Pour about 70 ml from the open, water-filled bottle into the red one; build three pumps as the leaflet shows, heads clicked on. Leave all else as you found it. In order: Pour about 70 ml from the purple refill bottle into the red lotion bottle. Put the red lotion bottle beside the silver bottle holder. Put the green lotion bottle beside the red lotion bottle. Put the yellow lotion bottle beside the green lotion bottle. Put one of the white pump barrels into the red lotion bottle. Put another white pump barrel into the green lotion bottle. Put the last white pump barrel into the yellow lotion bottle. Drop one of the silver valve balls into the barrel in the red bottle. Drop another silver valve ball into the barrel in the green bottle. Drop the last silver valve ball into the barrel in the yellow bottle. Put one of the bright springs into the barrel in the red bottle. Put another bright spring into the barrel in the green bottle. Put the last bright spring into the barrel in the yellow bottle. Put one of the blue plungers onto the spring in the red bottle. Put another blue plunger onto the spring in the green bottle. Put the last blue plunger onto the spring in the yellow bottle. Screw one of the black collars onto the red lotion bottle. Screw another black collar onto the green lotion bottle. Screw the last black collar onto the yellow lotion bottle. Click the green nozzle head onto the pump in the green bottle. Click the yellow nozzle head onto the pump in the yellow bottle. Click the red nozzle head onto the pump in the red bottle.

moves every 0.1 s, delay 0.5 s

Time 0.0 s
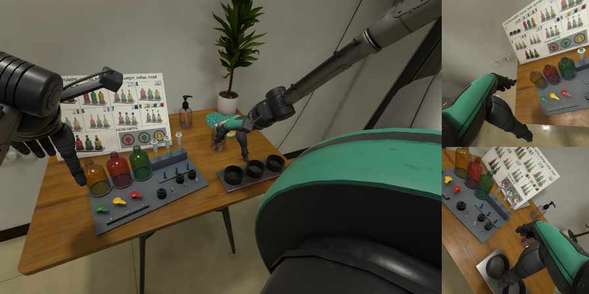C539 R515599368500600500425500566096t515488623i521606624m504606625r487607622l472604602e568486312 L432571318500600501576500435096t515512623i521394624m504394625r487393622l472396602e431577238 E451535

hold
R499500500
R496501500501499500500
R490504500502498500500
R483507500502496500500
R477508500503495500500
R471509499504494500500e509523515
R465508498505493500500e513530517
R462507496505493499500e513536518
R461504495505493499500e514541517
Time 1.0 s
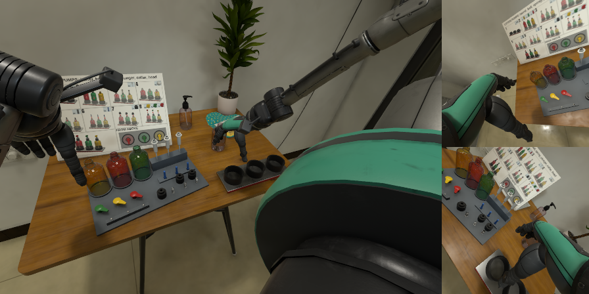C539 R514600368500600501424499565096t515488623i521606624m504606625r487607622l472604602e569488313 L432571318500600501576500435096t515512623i521394624m504394625r487393622l472396602e431577238 E451535

R460500494505493500500e513546516
R461495493504493500500e513550514
R465492492503494499500e510553512
R471489492502494499500e506555509
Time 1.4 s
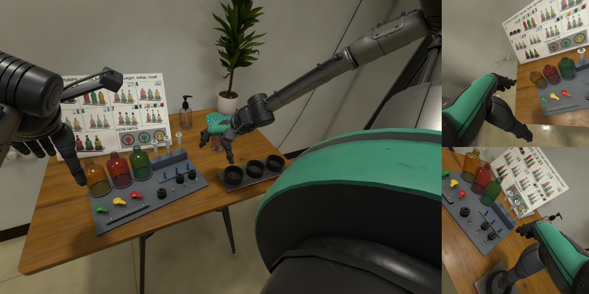C539 R502604368500600506418496558096t515488623i521606624m504606625r487607622l472604602e572497319 L432571318500600501576500434096t515512623i521394624m504394625r487393622l472396602e431577238 E451535

R477487492500493499500e505555505
R483484492499493499500e503555502
R489484492498493499500e499555498
R498486493497493498500e499551494
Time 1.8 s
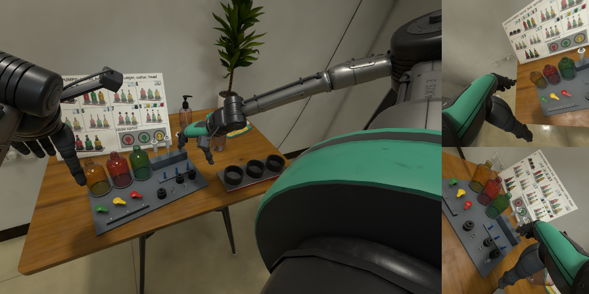C539 R486604366500599512413494549096t515488623i521606624m504606625r487607622l472604602e577515326 L432571318500600501576500434096t515512623i521394624m504394625r487393622l472396602e431577238 E451535

R502486493495492499500e496548492
R506488493495493499500e495544490
R509491494495493500500e494540489
R511493494496493500500e494534489
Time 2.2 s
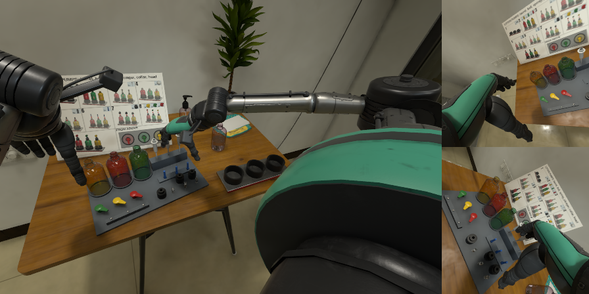C539 R475598362501599513409496540096t515488623i521606624m504606625r487607622l472604602e579538328 L432571318500600501576500434096t515512623i521394624m504394625r487393622l472396602e431577238 E451535

R511495495496494500500e494527490
R509496495496495500500e495520491
R507498496497496500500e496514494
R505499498498497500500e497509496
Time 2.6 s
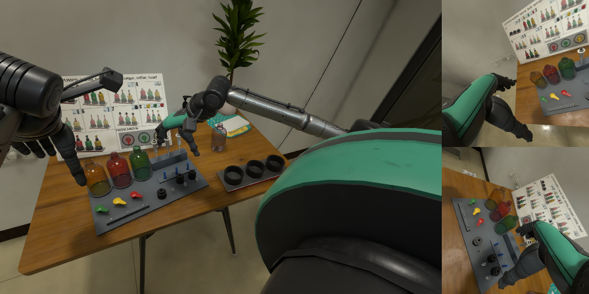C539 R476593360501600507405499531096t515488623i521606624m504606625r487607622l472604602e578558325 L432571318500600501576500434096t515512623i521394624m504394625r487393622l472396602e431577238 E451535

R503500499
hold
hold
hold
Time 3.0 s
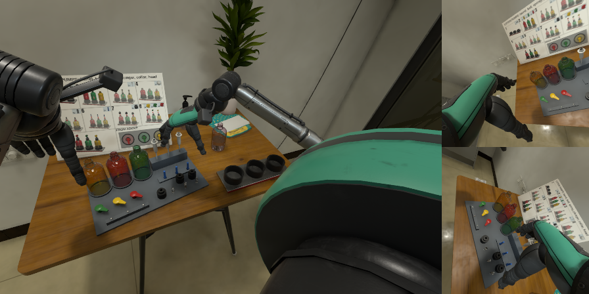C539 R480591357500600501402500522096t515488623i521606624m504606625r487607622l472604602e576570320 L432571318500600501576500434096t515512623i521394624m504394625r487393622l472396602e431577238 E451535

hold
Re506490503
Re513475506
Re516466507
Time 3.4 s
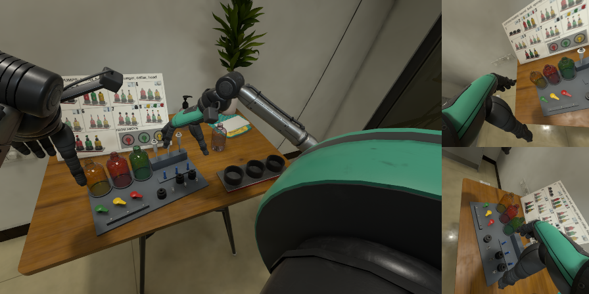C539 R482591357500600500402500519096t515488623i521606624m504606625r487607622l472604602e575573319 L432571318500600501576500434096t515512623i521394624m504394625r487393622l472396602e431577238 E451535

Re514463507
Re512467505
Re509470504
Re506474503
Re503479503
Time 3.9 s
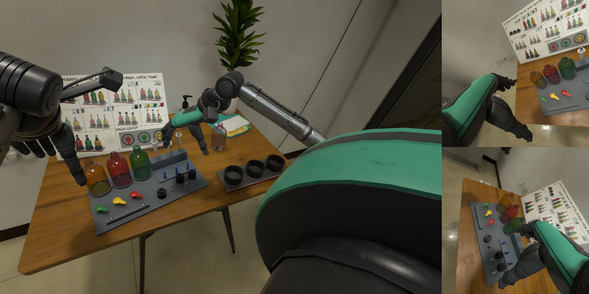C539 R482590357500600500402500519096t515488623i521606624m504606625r487607622l472604602e578568320 L432571318500600501576500435096t515512623i521394624m504394625r487393622l472396602e431577238 E451535

Re503482502
Re503485501
Re502486501
hold
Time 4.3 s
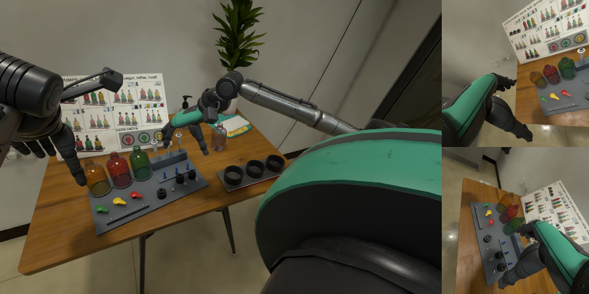C539 R482591357500600500402500520096t515488623i521606624m504606625r487607622l472604602e582554323 L432571318500600501576500434096t515512623i521394624m504394625r487393622l472396602e431577238 E451535

Re500491502
hold
R501501501501502502500t500503501i500497501m500497500r500497500l500498501e503494499
R505503507502511509500t500504501i500495501m500495500r500495500l500497502e514507486
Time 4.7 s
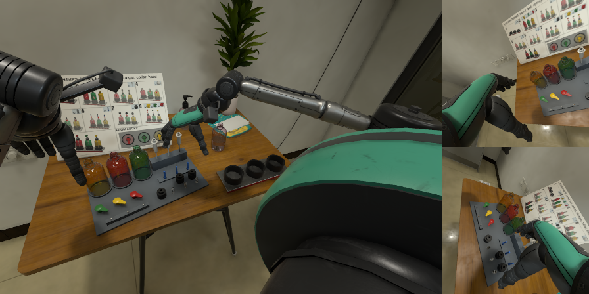C539 R482590357500600500402500520096t515488623i521606624m504606625r487607622l472604602e584546324 L432571318500600501576500434096t515512623i521394624m504394625r487393622l472396602e431577238 E451535

R511508511502520515500t500505501m500495500r500495500
R513509514502525519500t500505500i500494500m500495500r500495500
R513510514502526520500t500505500m500495500r500495500l500497502
R513511514502526520500t500506501i500497500m500498500l500496502
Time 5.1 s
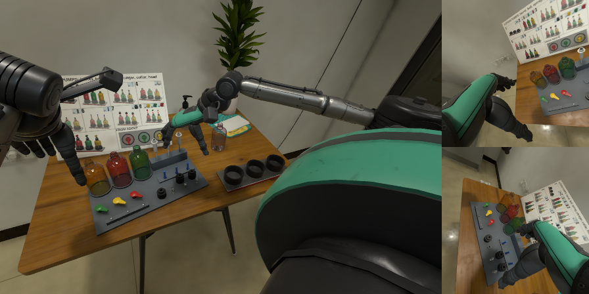C539 R482590357500600500402500520096t515488623i521606624m504606625r487607622l472604602e584542324 L432571318500600501576500435096t515512623i521394624m504394625r487393622l472396602e431577238 E451535

R513511514503525520500t500515502i500493501m500495500
R512510513503525519500t499500500i500499500m500499500
R512510513502525520500t500496499i500501500m500499500
R511510513502526520500
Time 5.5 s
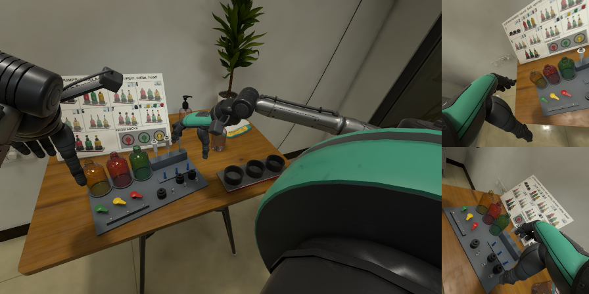C539 R485593362479598505414479546089t515495624i521598625m504600625r488600622l472601604e591548316 L432571318500600501576500434096t515512623i521394624m504394625r487393622l472396602e431577238 E451535

R510511513503526520500
R509511512503526519500
R509511512503526519500
R509511513502526519500e431548446
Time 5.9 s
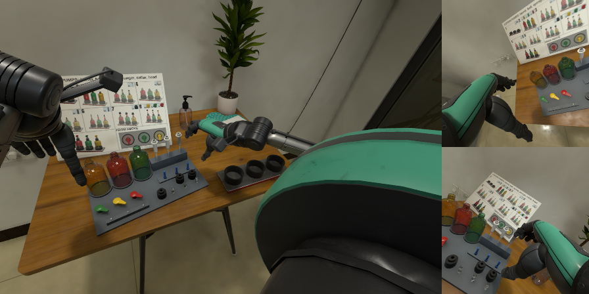C539 R489597368457588520445457572078t515502625i521594626m504596625r488597622l472598606e597562301 L432571318500600501576500434096t515512623i521394624m504394625r487393622l472396602e431577238 E451535

R509512513502526519500e429534455
R510512514503526519500e426524461
R507511511502522516500e434514471
R504507506501512509500e469505489
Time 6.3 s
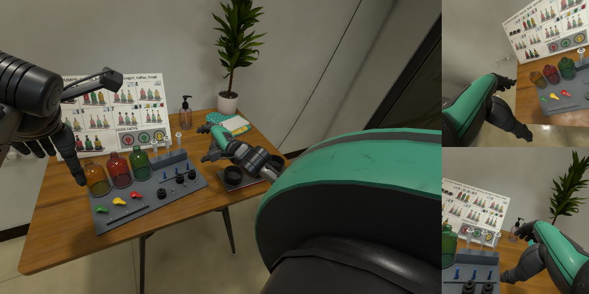C539 R493601375445573541489445583084t515497624i521596626m504596625r488597622l472598606e585591278 L432571318500600501576500434096t515512623i521394624m504394625r487393622l472396602e431577238 E451535

R502502502e506499504
Re525497512
R502500500e530495515
Re532493518
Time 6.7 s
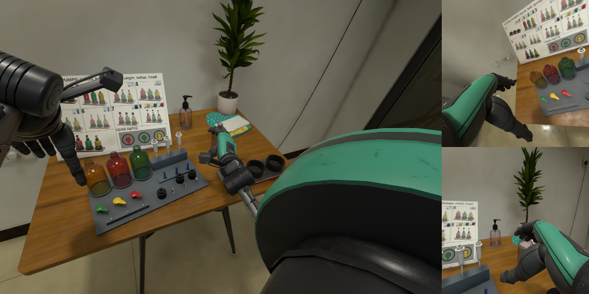C539 R497605381446556563534446577084t515497624i521596626m504596625r488597622l472598606e556607259 L432571318500600501576500434096t515512623i521394624m504394625r487393622l472396602e431577238 E451535

Re533491520
Re533489522
Re532486525
R501500500e532483527
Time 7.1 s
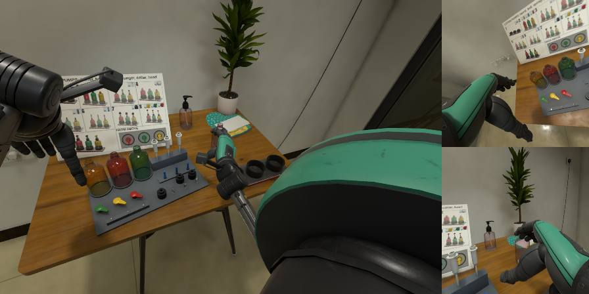C539 R498606382448553567542447574084t515497624i521596626m504596625r488597622l472598606e552607258 L432571318500600501576500434096t515512623i521394624m504394625r487393622l472396602e431577238 E451535

R502501501500503502500e522487524
R505505507501513509500e490506506
R507509513502523517500e460520493
R506511514502526520500e452521496
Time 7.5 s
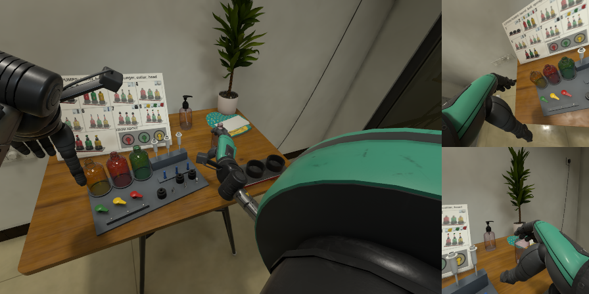C539 R498606382448553567542447574084t515497624i521596626m504596625r488597622l472598606e566604266 L432571318500600501576500434096t515512623i521394624m504394625r487393622l472396602e431577238 E451535

R506511514502526520500e460514509
R508510514502526520500e466509520
R508509515502526520500e464507522
R507510515502526520500e463504524
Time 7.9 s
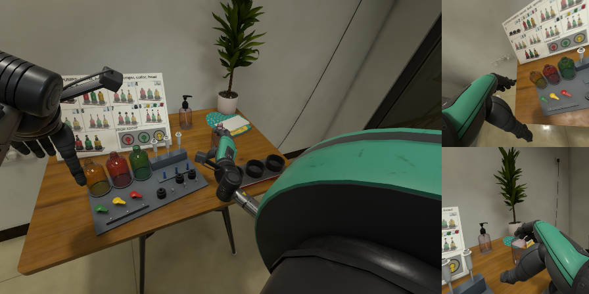C539 R500607384452548574554450568084t515497624i521596626m504596625r488597622l472598606e572601273 L432571318500600501576500434096t515512623i521394624m504394625r487393622l472396602e431577238 E451535

R506510515502526519500e463501526
R506508514502524518500e467496529
R505507512501521516500e471495524
R503503507501512509500
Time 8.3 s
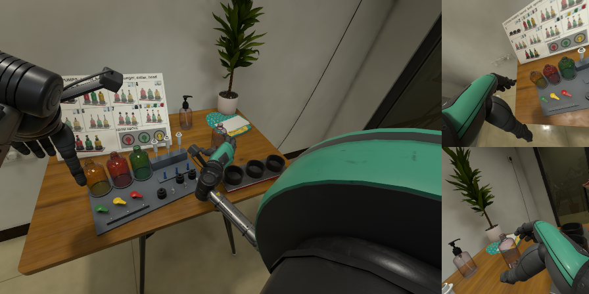C539 R504611391471534590587470539084t515497624i521596626m504596625r488597622l472598606e555607276 L432571318500600501576500435096t515512623i521394624m504394625r487393622l472396602e431577238 E451535

R501501502500504503500
R501499500
hold
R500501502
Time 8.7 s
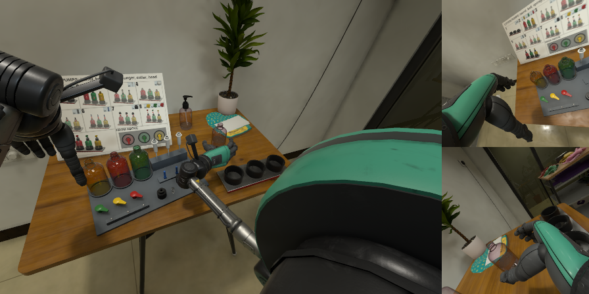C539 R507615397497526596600495505084t515497624i521596626m504596625r488597622l472598606e541608286 L432571318500600501576500434096t515512623i521394624m504394625r487393622l472396602e431577238 E451535

R501506510
R502510518
R502512523
R502512525499500501500
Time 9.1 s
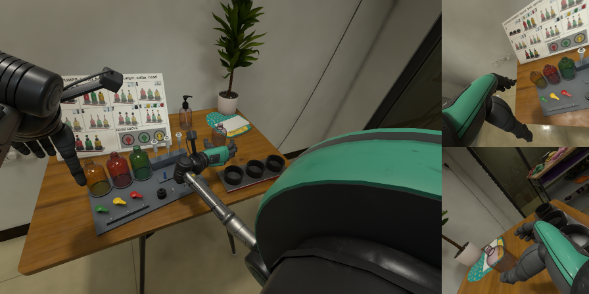C539 R508616398502526597600500498084t515497624i521596626m504596625r488597622l472598606e536607290 L432571318500600501576500435096t515512623i521394624m504394625r487393622l472396602e431577238 E451535

R502510525
R502508524
R501506522
R501504520
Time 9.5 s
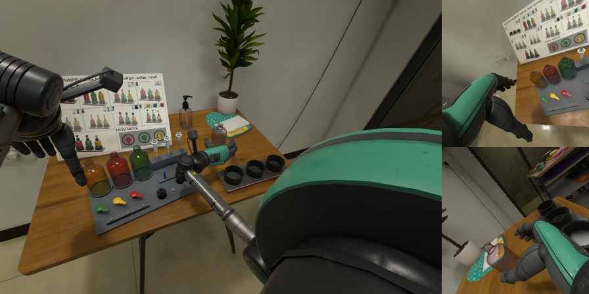C539 R508619403502526597600500498084t515497624i521596626m504596625r488597622l472598606e535606292 L432571318500600501576500434096t515512623i521394624m504394625r487393622l472396602e431577238 E451535

R501502517e489493510
R500502513e488495505
R499502507e491498502
Re497500500
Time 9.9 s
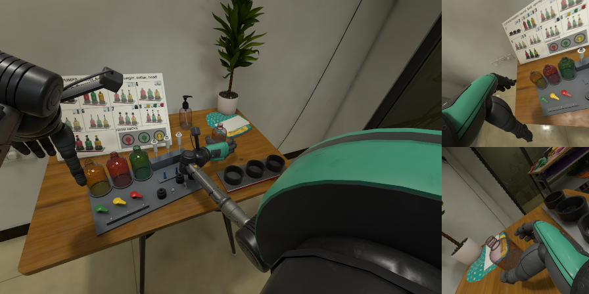C539 R509623413502526596600501498084t515497624i521596626m504596625r488597622l472598606e531603300 L432571318500600501576500434096t515512623i521394624m504394625r487393622l472396602e431577238 E451535

hold
Rt500504500i500498500m500497500r500497500
Rt500505500i500496500m500495500r500495500l501498501
Rt500505500i500496500m500495500r500495500
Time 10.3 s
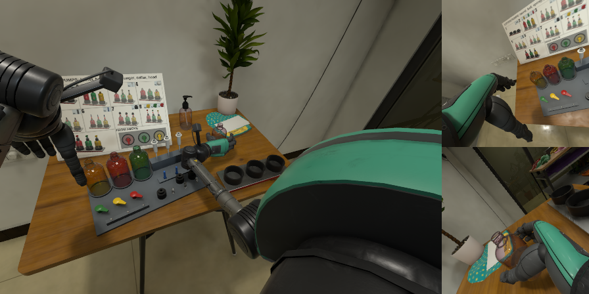C539 R509624420502526596600501498084t515497624i521596626m504596625r488597622l472598606e526600304 L432571318500600501576500434096t515512623i521394624m504394625r487393622l472396602e431577238 E451535

Rt500505500i500496500m500495500r500495500l500498501
Rt500505500i500496500m500495500r500495500l500496502
Rt500505500i500496500m500495500r500495500l500496502
R500499500t500505500i500496500m500495500r500495500l500496502
Rt500504500i500496500m500495500r500495500l500496501
